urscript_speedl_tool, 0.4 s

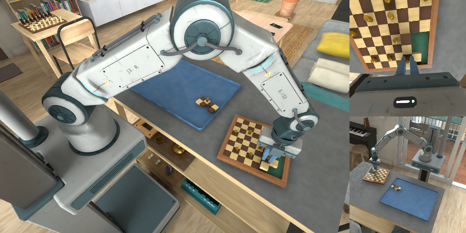R 310 580 319, 0 100 0, 88 0 -48, 10. Base. Camera 637, -2 74 67, 100 3 0

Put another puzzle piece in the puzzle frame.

speedl(in_tool([0.001, -0.002, 0.012, 0.00, 0.00, 0.00]), a=5)
rq_move(254)
set_base([0.000, 0.000, 0.000])
